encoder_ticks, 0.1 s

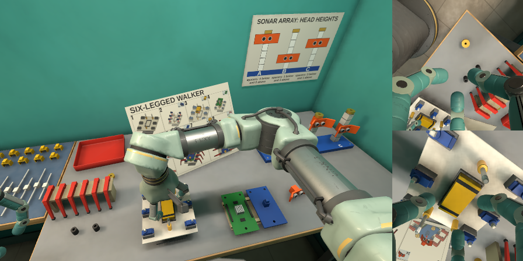R joints 83 13 -89 111 -145 118 147, 431 -3 102, 15 -5 -99, -2 100 -5, 56, tips 0 -39 147, 30 18 146, -29 17 146. L joints 80 63 -58 133 -132 141 86, 345 294 224, 0 0 -100, 36 93 0, 28, tips 0 23 147, 19 -11 147, -19 -11 147. Torso joints 356. Base. Head -13 38. Camera 110 -17 603, 76 -18 -62, -23 -97 0
2988,2200,1031,3316,396,3387,3717,56,0,-39,147,30,18,146,-29,17,146,2962,2763,1384,3567,546,3653,3024,28,0,23,147,19,-11,147,-19,-11,147,356,0,0,2048,1897,2480

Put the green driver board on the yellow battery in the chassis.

3039,2298,1026,3383,489,3344,3496,58,0,-38,147,32,19,146,-31,18,146,2962,2761,1383,3567,545,3654,3025,28,0,23,147,19,-11,146,-19,-11,147,356,0,0,2048,1896,2480
